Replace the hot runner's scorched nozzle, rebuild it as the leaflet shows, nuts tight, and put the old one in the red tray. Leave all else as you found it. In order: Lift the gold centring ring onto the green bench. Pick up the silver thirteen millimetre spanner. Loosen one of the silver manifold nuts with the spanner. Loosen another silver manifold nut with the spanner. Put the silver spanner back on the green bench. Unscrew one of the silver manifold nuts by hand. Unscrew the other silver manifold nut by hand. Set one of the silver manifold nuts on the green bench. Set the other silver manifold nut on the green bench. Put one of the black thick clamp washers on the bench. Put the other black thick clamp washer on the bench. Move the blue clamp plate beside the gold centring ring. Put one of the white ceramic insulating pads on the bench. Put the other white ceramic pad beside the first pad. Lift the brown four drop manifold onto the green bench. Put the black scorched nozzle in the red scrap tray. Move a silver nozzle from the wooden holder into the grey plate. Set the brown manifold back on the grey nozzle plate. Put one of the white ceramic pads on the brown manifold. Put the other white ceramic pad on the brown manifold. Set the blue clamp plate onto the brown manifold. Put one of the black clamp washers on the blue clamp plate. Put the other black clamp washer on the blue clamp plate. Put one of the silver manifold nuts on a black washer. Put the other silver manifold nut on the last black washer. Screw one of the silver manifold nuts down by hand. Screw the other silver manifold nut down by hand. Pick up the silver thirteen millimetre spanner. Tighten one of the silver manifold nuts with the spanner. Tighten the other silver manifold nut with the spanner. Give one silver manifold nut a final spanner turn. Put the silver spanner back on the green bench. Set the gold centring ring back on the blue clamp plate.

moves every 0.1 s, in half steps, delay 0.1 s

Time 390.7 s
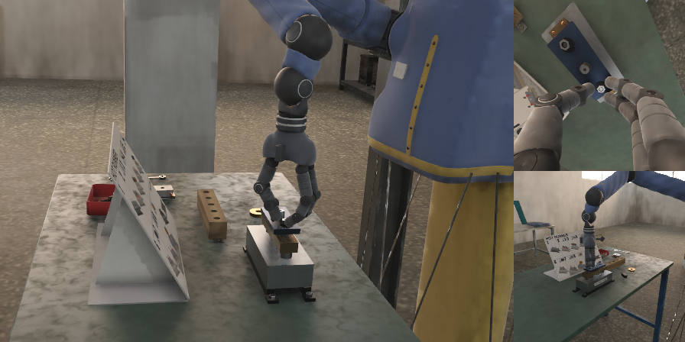C517 R524613554500600500592500461016t500480677i515519678m485519678e496484651

R502498499500396500500e526462491
R500498497498398501500
R503496498498396501500
R506498498500394500500e533460487
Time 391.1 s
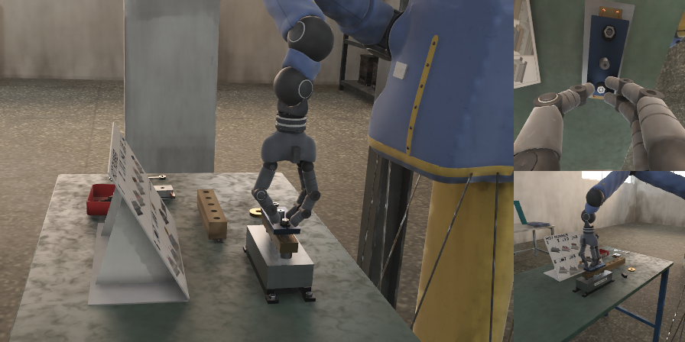C517 R524613554500600500594500534016t500480677i515519678m485519678e502474649

R504498499500392500500
R504496499500392500500
R504496499500392500500e541460484
R504496499500394500500
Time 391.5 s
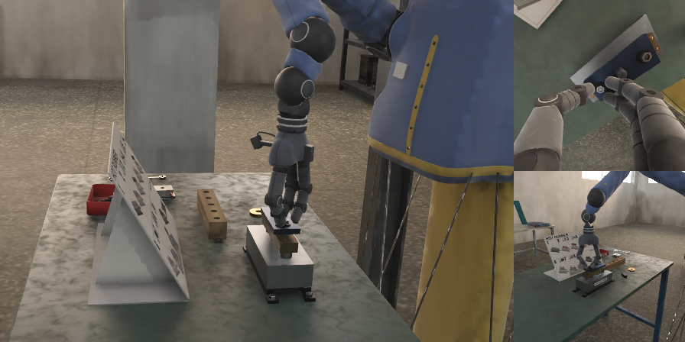C517 R525613553500600500542500591016t500480677i515519678m485519678e510465646

R503498500500394500500
R503498500500390500500e545466483
R504498502500392500500
R504496502500390500500
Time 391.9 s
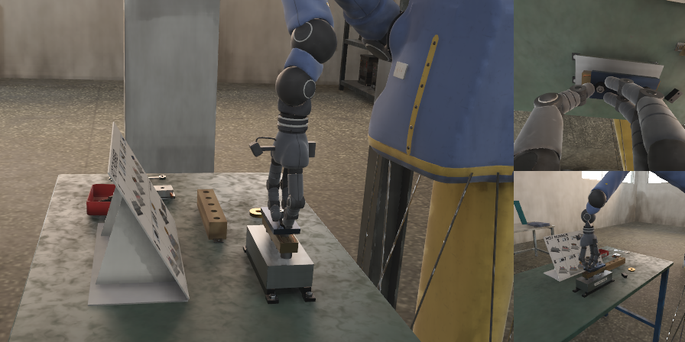C517 R525613553500600501466499594016t500480677i515519678m485519678e520457642

R504496502500394500500
R504498502499404498500e518488494
R502498503499410498500e509496496
R501498504500414500500e496504501
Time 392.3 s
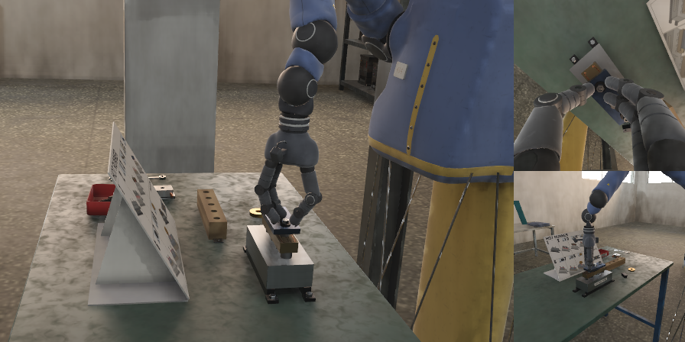C517 R525612553500600500410500544016t500480677i515519678m485519678e529451639

R501498504500414500500e494506499
R501500502500428500500t500505500i500495500m500496500e485510504
R503498500500460500500
R503498500t500505500i500495500m500496500
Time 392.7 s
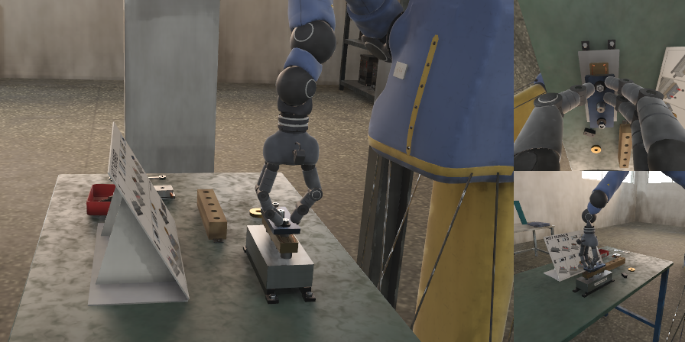C517 R525613554500600500401500485014t500481677i515518678m485518678e528451639

Rt500505500i500495500m500496500
R501498502498500501500t500501500i500495500m500496500
Rt500499500i500495500m500496501
R501498502500500500500i500495500m500496500
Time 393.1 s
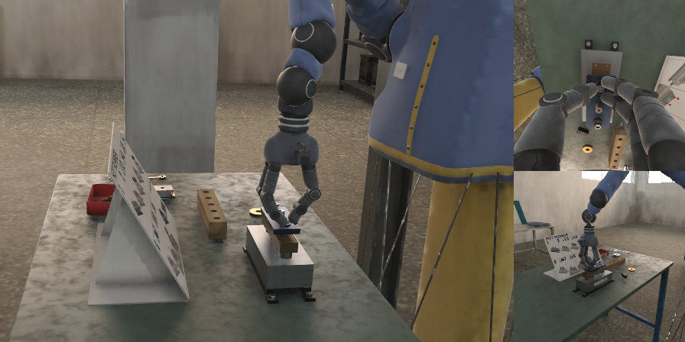C517 R525613554500600500402500480004t500486677i515511678m485513678e528451639

Rm500495500
R503498500500516500500t500504499i500499499m500499499
R503498500500558500500t500506498i500498498m500499499
R502498499500592500500t500506498m500499499
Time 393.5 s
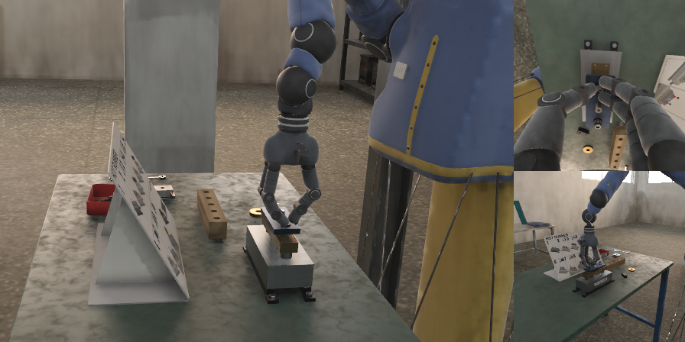C517 R525613554500600500401500484002t500484677i515509679m485509678e527451640

R499500498500606500500t500505498i500496498m500497499
R499500498500608500500t500506497i500495498
R500500500500610500500t500507497m500496498
R500500500500608500500m500495498
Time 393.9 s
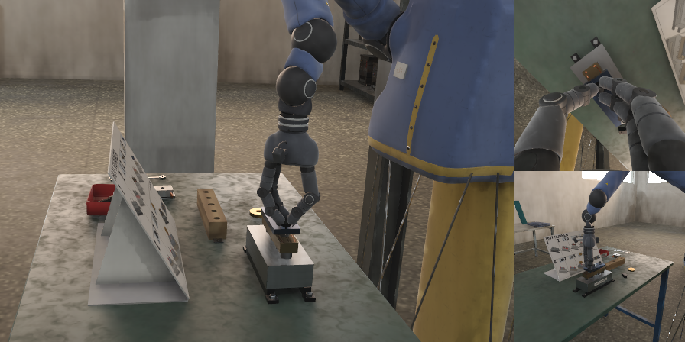C517 R525613553500600500415500553000t500487676i515508677m485510678e517459643

R500498500500608500500t500508497i500496498m500494497e460544510
R500500500500608500500
R500500500500610500500i500495498
R500500500500608500500
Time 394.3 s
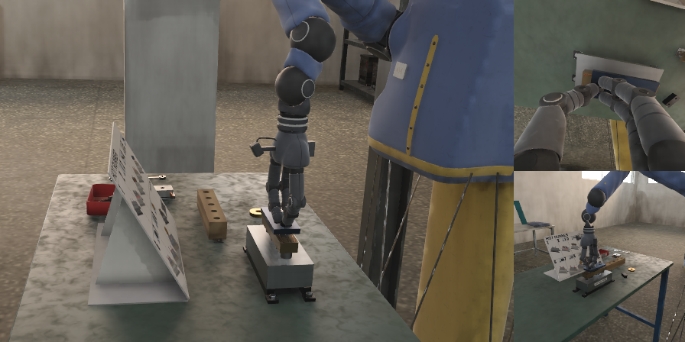C517 R525613553500600500478500598000t500487676i515507677m485511678e507468647

R501500502500608500500i500495498e469548506
R501500502500608500500m500492497
R501500502500606500500i500497499
R501500502502604499500
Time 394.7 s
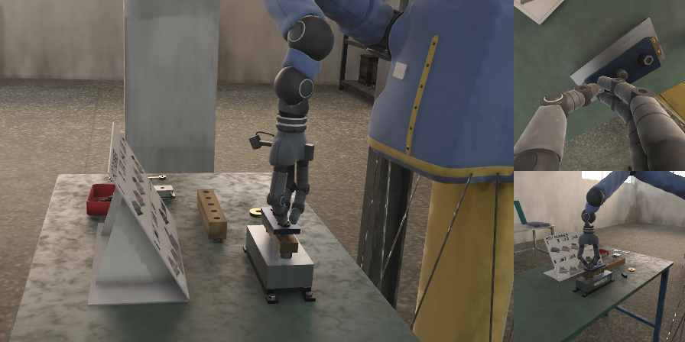C517 R524612553500600499554500584000t500488676i515506677m485512678e500477649

R501500502502604499500m500491496e477546502
R503502500500604500500m500490496
R503500500501604502500i500496499m500492497
R503500500500604500500e481544504
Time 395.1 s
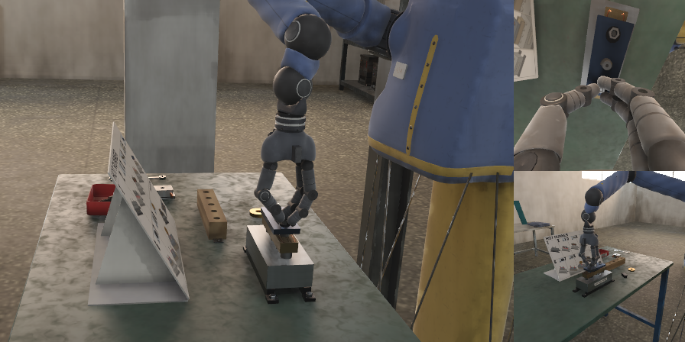C517 R524612554501600500597499524000t500489675i515506677m485512679e494487651

R503502500500602500500
R504502502500602500500
R507500502501604502500t500503499i500499499e487542500
R507502502500602500500t500501500i500501501m500499500
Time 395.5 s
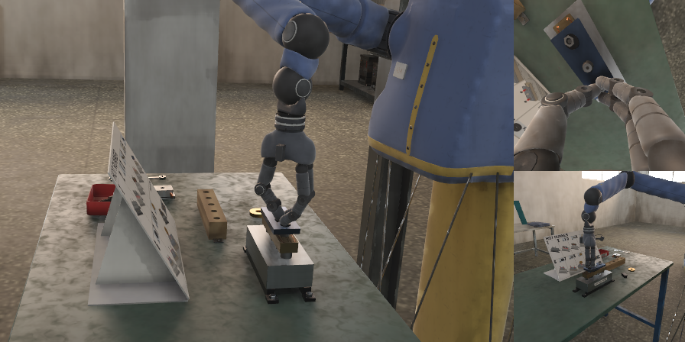C517 R524612554500600500587499451000t500491675i515503676m485507677e490495653

R507502500500602500500e492534499
R507502500500600500500
R506502498500596500500
R505502496500592500500i500501500m500499500
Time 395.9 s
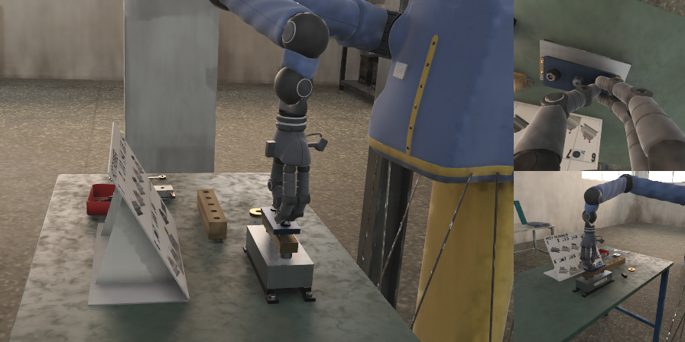C517 R524612555500600500530500405000t500491675i515503676m485506677e488502653

R505502496500592500500e504500495
R505502496500590500500e506486495
R503500498500588500500
R502500496500560500500t500501500i500504501m500502500e499508498
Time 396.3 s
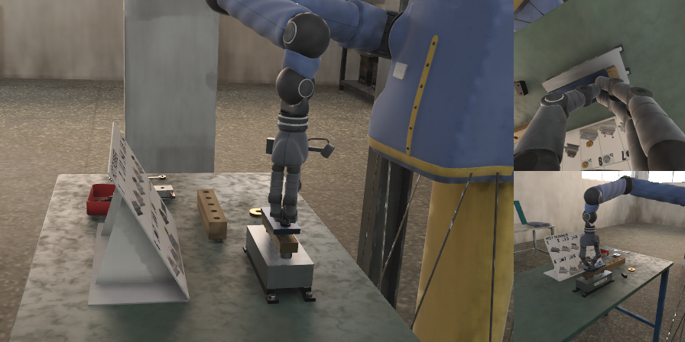C517 R525612555500600500465500406000t500490675i515502676m485506677e488504653

R500500497500526500500t500495501i500510502m500507501e505488496
Rt500491501i500515502m500512501
Rt500491501i500515502m500511501
Rt500494501i500511502
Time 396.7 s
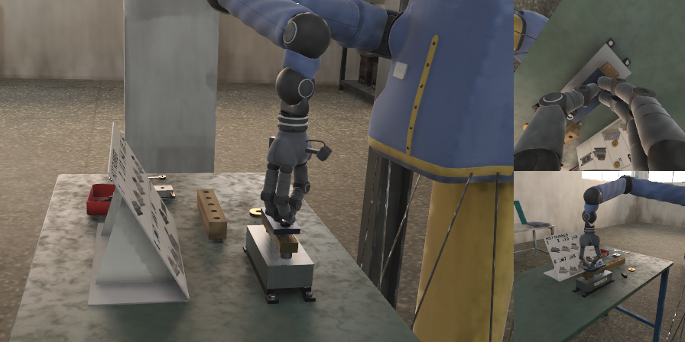C517 R525612554500600500440500420002t500486676i515510677m485512677e488503653

Ri500508502
R503496500500498500500t500499500i500502501m500501500
R503496500500468500500i500499500
R503498500500428500500
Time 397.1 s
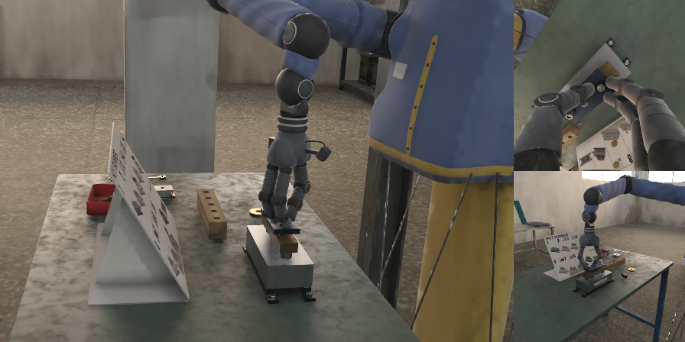C517 R525613554500600500441500419017t500480677i515520678m485519678e488503653

R502500499498404501500e510468497
R500500500498398501500
R500496500500396500500
R500498500501398502500e515466494
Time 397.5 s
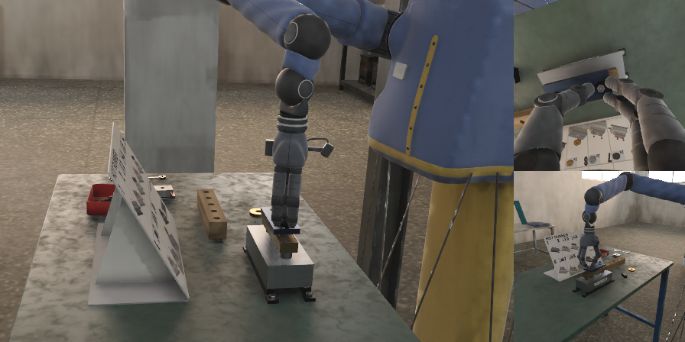C517 R525613554500600500498500400016t500480677i515519678m485519678e490497653

R502496499501398502500
R502498499500396500500e516462495
R499498498500396500500
R499498498500396500500
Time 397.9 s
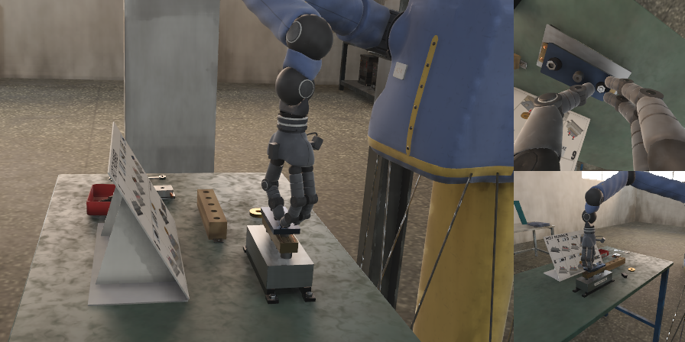C517 R524613554500600500567500426016t500480677i515519678m485519678e493489652

R502498499500398500500e521464492
R502496499500396500500
R503496498500396500500e527458489
R503498498500398500500
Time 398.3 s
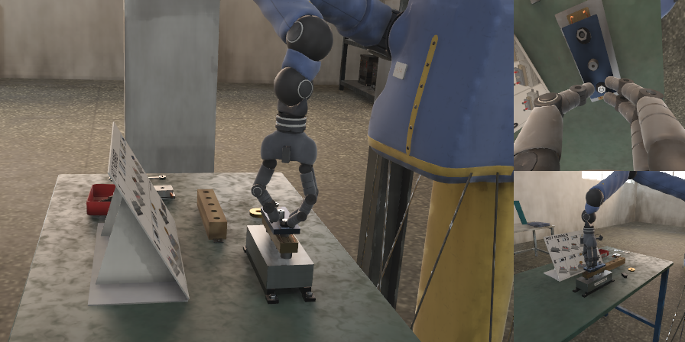C517 R524613554500600500598500482016t500480677i515519678m485519678e498480650

R503498498500396500500
R503498498500394500500e533460487
R503496498498394501500
R504496499498392501500
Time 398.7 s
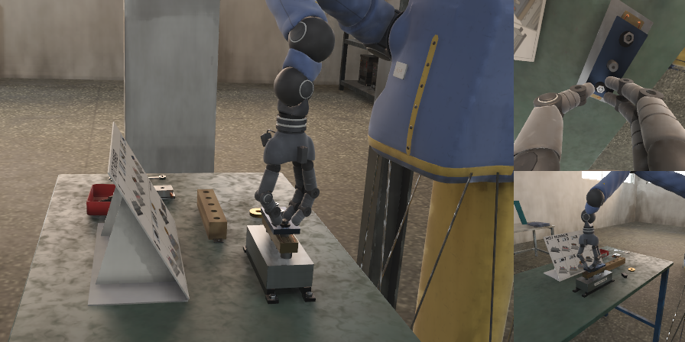C517 R524613553500600501578499563016t500480677i515519678m485519678e505471647

R506496501500392500500e539460485
R503498500500392500500
R503498500500392500500
R506498501500392500500e545464483
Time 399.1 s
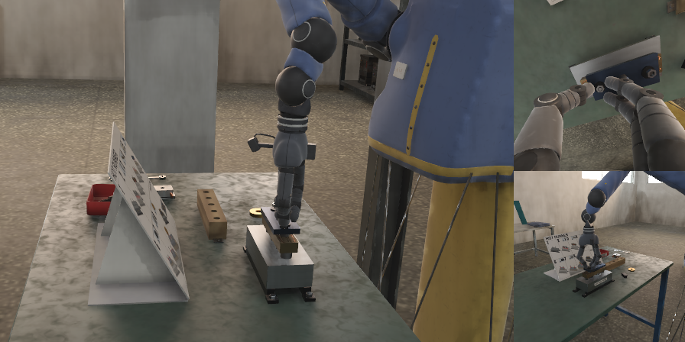C517 R524613553500600500510500600016t500480677i515519678m485519678e514462644

R503496500500392500500
R504496502500392500500
R504498502500394500500e547470482
R502498503500400500500e536478485
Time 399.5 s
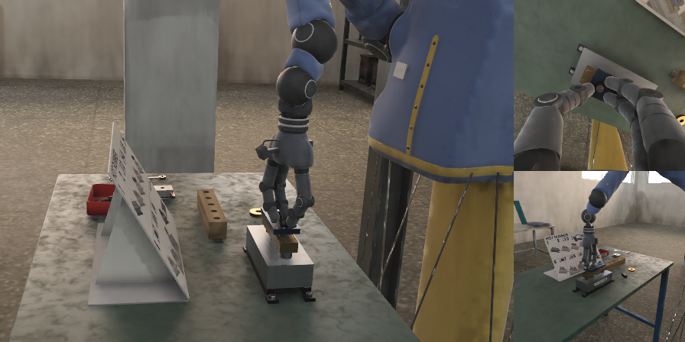C517 R525613553500600500436500577016t500480677i515519678m485519678e524454640

R502496503500408500500e514492495
R502498503500414500500e492506503
R500500503500414500500e496506501
R501500502500418500500t500504500i500496500m500496500e500502497
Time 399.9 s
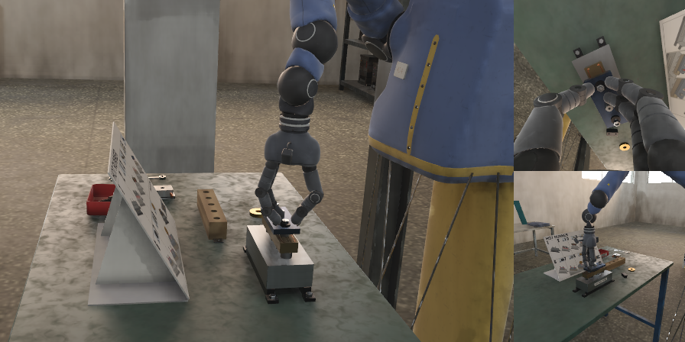C517 R525613554500600500402500519016t500480677i515519678m485519678e529451639

R503498500500448500500t500505500i500495500m500495500
Rt500505500i500495500m500495500
Rt500505500i500495500m500495500
R501498502500500500500t500502500i500495500m500495500
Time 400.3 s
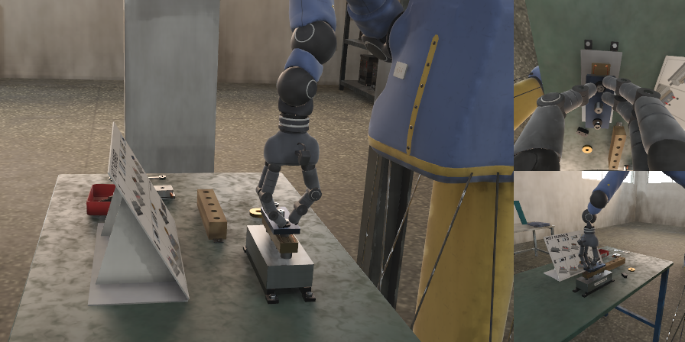C517 R525613554500600500402500480008t500484677i515514678m485514678e530450638

Rt500499500i500494500m500495500
R501498502500508500500i500495500m500495500
R502498499500544500500t500505498i500498499m500499499
R502498499500584500500t500508497m500499498
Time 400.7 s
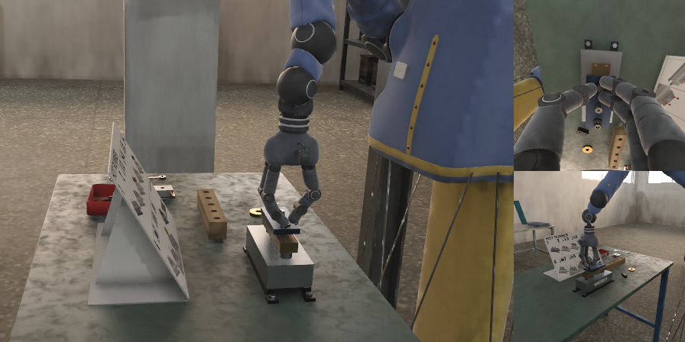C517 R525613554500600500402500482002t500484677i515509679m485509678e529450639

R502498499500604500500i500497497m500498498
R500498500500608500500t500507498
R500500500500610500500t500507498i500495498m500496499
R500500500500610500500t500508497i500495498m500495498
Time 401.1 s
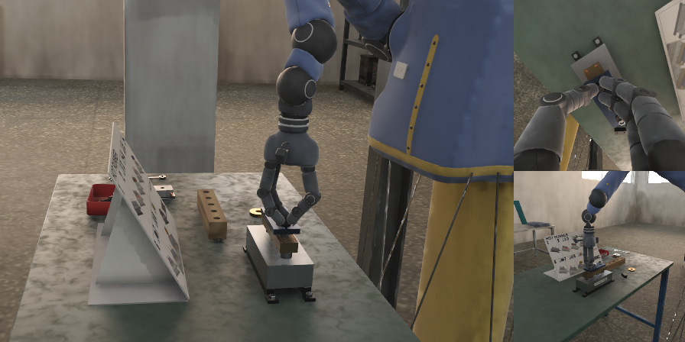C517 R525613553500600500412500547000t500487676i515509678m485509677e519457642

R500500500500610500500e457544513
R500500500500610500500
R500500500501610502500
R500500500501606502500
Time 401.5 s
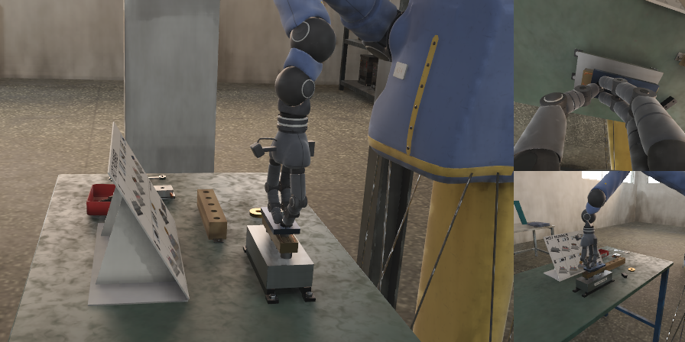C517 R525613553501600500473500596000t500488676i515509677m485510678e509466646

R500500500500608500500
R500500503500608500500e464550509
R500500503500608500500
R501502502500604500500t500504499m500494498e474544505
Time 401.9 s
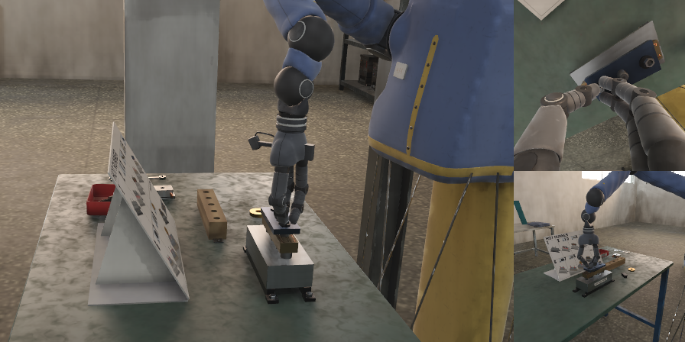C517 R524612553500600500549500587000t500490675i515507677m485511678e501476649

R502502503500602500500
R502502503500604500500t500503499
R504504502500604500500t500504499i500497499m500497499
R504502502502602499500e484542499
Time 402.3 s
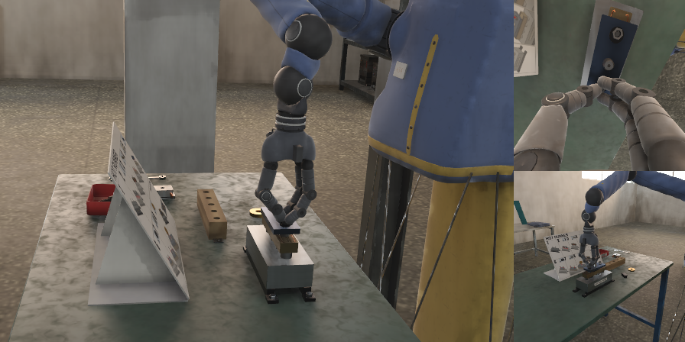C517 R524612554500600499596500528000t500492674i515506676m485506676e495485651

R504502502502602499500t500502500i500498500m500498500
R507502502500602500500t500500501i500499500m500500501
R507502502500602500500
R507502502500604500500t500501500m500499500e489540498
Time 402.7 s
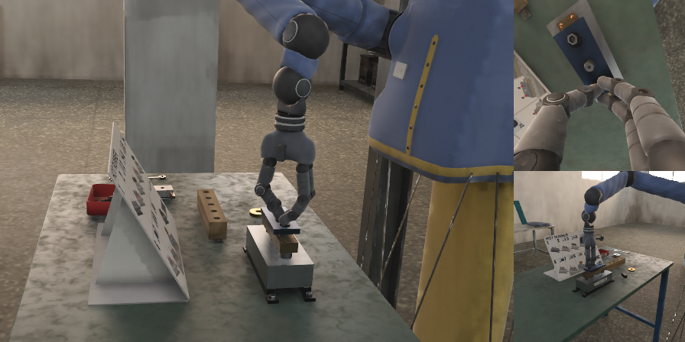C517 R524612554500600499590499456000t500493675i515506677m485506677e491493653

R508502501502600499500m500499499
R509502498502598499500t500503499i500499500m500498499
R508502497500598500500e492536499
R506502498500598500500e495532496
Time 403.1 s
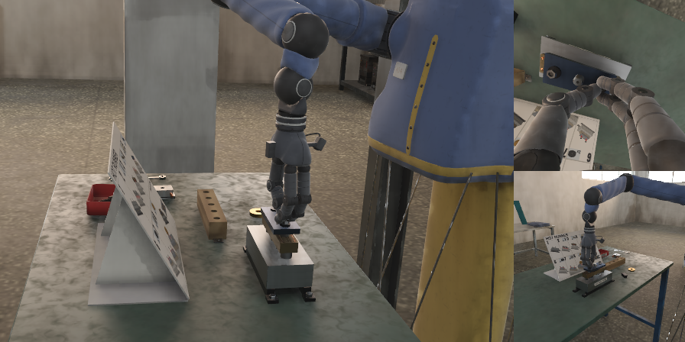C517 R524612555500600500544500410000t500492676i515505676m485506677e488501653

R505502496500596500500
R505502496500594500500e502504496
R505502496500592500500e505488496
R502502496500564500500t500500499i500503501m500501500
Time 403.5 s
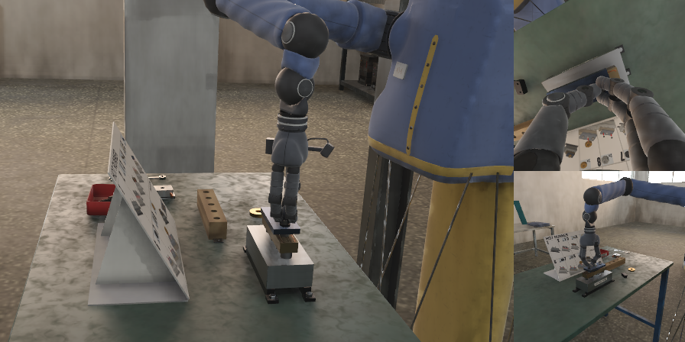C517 R525612555501600500474500403000t500492676i515503676m485506677e488505653

R502500496500530500500t500495501i500509502m500506501e505490496
Rt500490501i500514502m500511501
Rt500490501i500514502m500511501
R504500499t500492500i500511501
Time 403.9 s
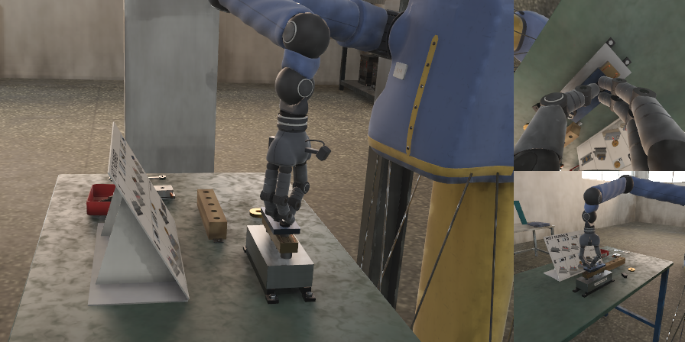C517 R525612554501600500440500420001t500487676i515510677m485511678e488502653

Rt500496500i500506501
Rt500499500i500501500
R503484500i500499500e506476501
R503466500e512458499
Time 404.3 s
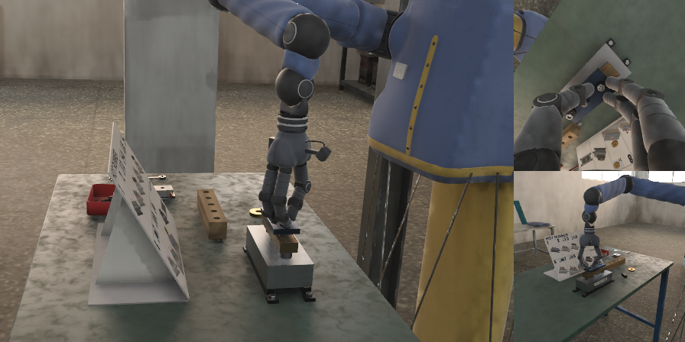C517 R525613554501600500441500420017t500480676i515520678m485518678e488502653

R502456503501478502500
R503460508500448500500
R500470510500422500500
R498482511500406500500e508458511
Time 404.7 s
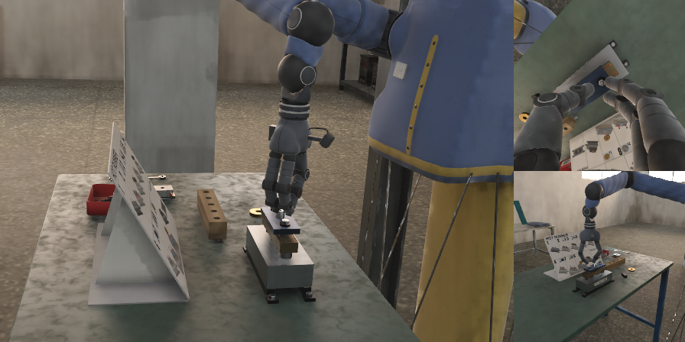C517 R525605555500600500455500411016t500480676i515519678m485518678e490493654

R498488511500398500500e510456510
R500490513500398500500e510460510
R500492513500396500500e509464508
R500496513500396500500e510466507
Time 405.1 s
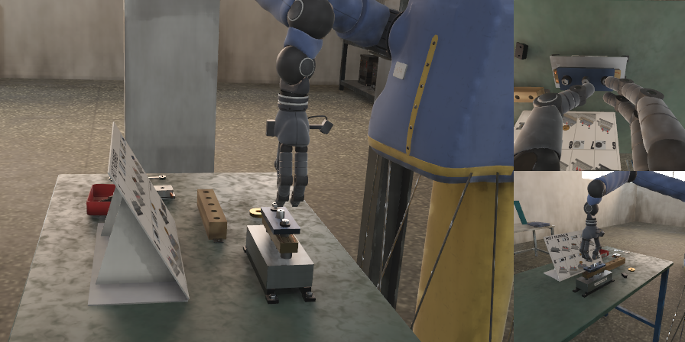C517 R524603558500600500524500403016t500480676i515519678m485518678e492484656

R498496511500396500500e513462508
R500498513500396500500e515464506
R500496513500396500500e516462505
R500496513500396500500
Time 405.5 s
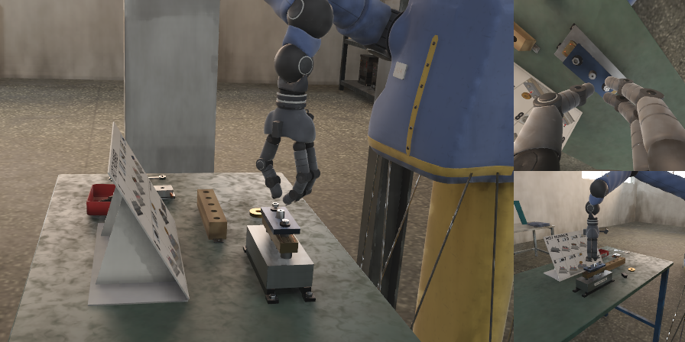C517 R524602560500600500579500439016t500480676i515519678m485518678e495475658

R500498513501396502500
R500500513500398500500e521462502
R500500513500398500500
R500500513500398500500
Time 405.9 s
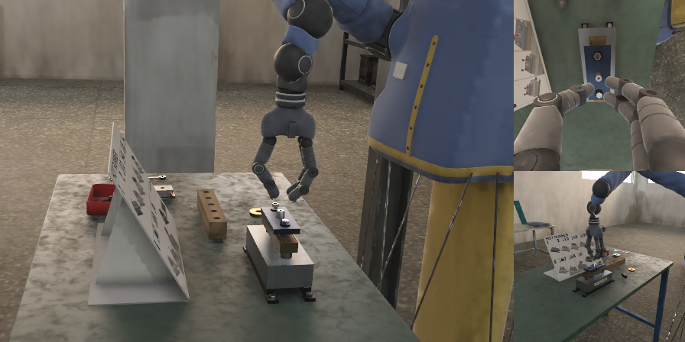C517 R523603563500600500598500519016t500480676i515519678m485518678e500467659

R500500513500396500500
R500500513500396500500e526462501
R500500513498396501500e530460497
R501500514498396501500e530464497
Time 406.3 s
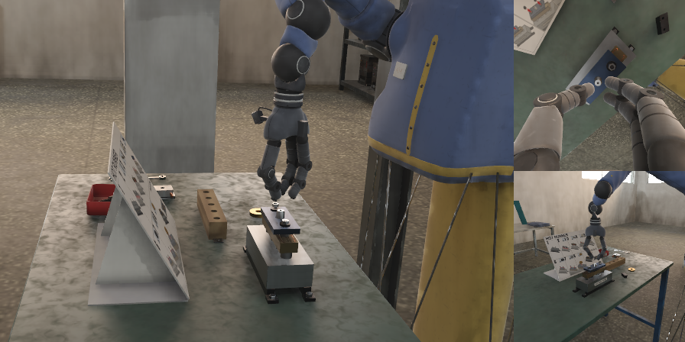C517 R523603566500600500559500581016t500480676i515519678m485518678e505458659

R500500513500396500500e529468495
R500500513500394500500e532468493
R500502513500392500500e534468492
R499504516500392500500e536470491
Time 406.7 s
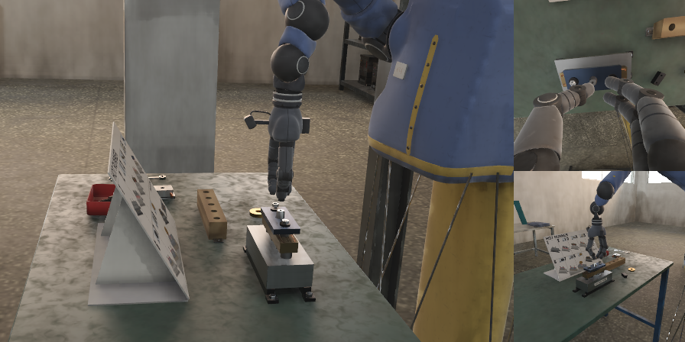C517 R522604569500600500486500599016t500480676i515519678m485518678e512450658

R498502514500390500500
R500502513500394500500
R500502513500392500500
R499504516500392500500e541474484
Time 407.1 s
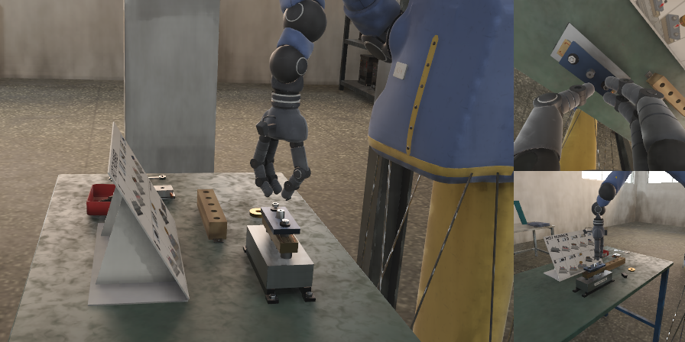C517 R522605572500600500420500560016t500480676i515519678m485518678e521443656

R499504516500394500500
R498504514500414500500e512492496
R498504514500440500500e471514515
R500502510500468500500e463518518
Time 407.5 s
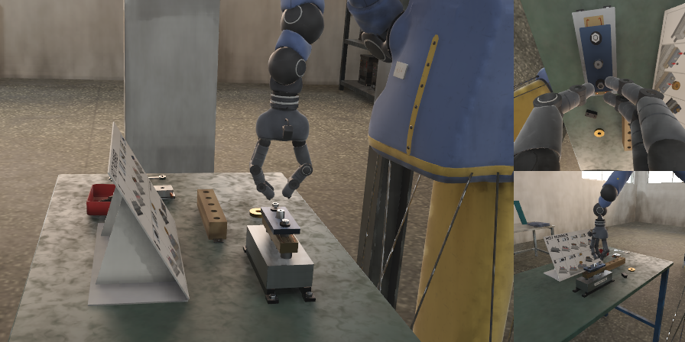C517 R521606575500600500400500491016t500480676i515519678m485518678e528438653

R499500506500488500500
hold
hold
hold
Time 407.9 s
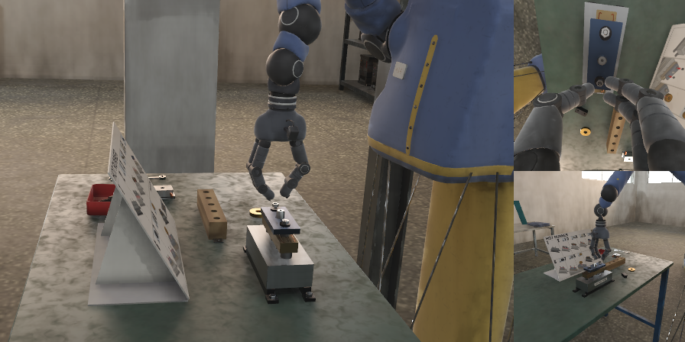C517 R520607576500600500403500476016t500480676i515519678m485518678e524440656

hold
R502510499e485518496
R502522499e472530496
R503528498e466536495
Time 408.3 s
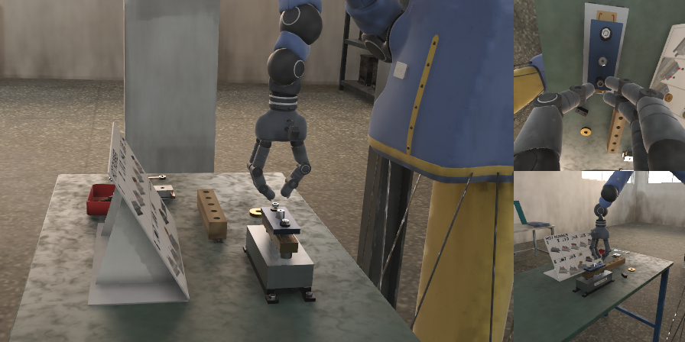C517 R521607576500600500403500476016t500480676i515519678m485518678e523441656

R503524500t500504500i500496500m500496500e469534496
R503514500i500495500m500495500e480522497
Rt500504500m500495500e490510497
Rt500504500i500495500m500495500
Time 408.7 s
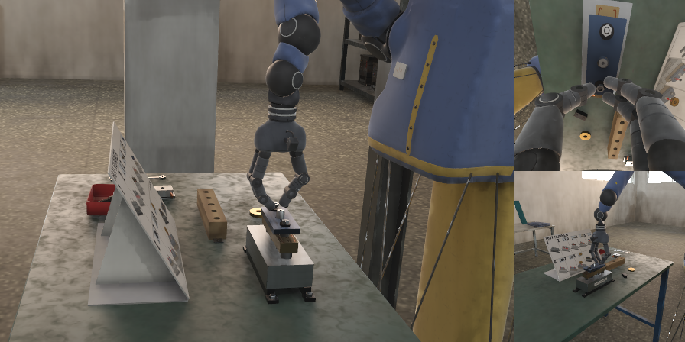C517 R521612576500600500403500477011t500483676i515516678m485516678e517446655

R504498499t500499500i500495500m500495500
Ri500495500m500495500
Rt500501500i500499500m500499500
Rt500505499i500498499m500498499
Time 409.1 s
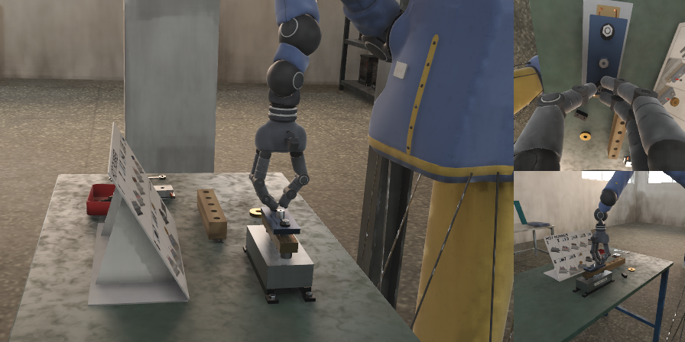C517 R521612576500600500403500477005t500483677i515511678m485510678e517446655

Rt500508498i500496498m500496498
hold
R502498499500508500500t500507498m500496498
R502498499500542500500i500495498
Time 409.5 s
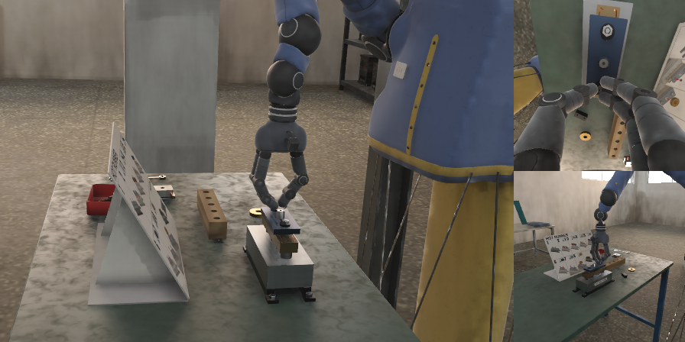C517 R521612576500600500403500477001t500486676i515511678m485509678e517446655

R502498499500580500500
R500498497500600500500t500507497
R499500498500604500500t500507497i500496498m500497499e459536516
R499500498500604500500t500507497i500496499
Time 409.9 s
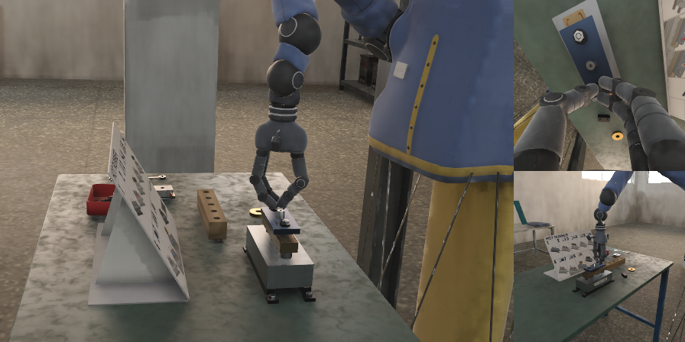C517 R521612575501600500405501533000t500488676i515507677m485506676e511451658

R499500498501606502500i500497499m500497499
R499500498501604502500
R500500500501604502500t500508497m500497499e466540511
R498500501500604500500i500497499
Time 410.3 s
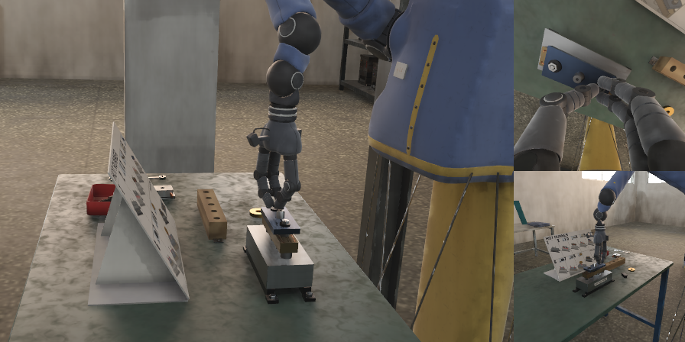C517 R521612575500600500454500589000t500488676i515506676m485505676e503459662

R498500501500604500500e468540511
R498500501500604500500t500503499i500501500m500501501
R500502503501604502500
R501502504501602502500e470542507
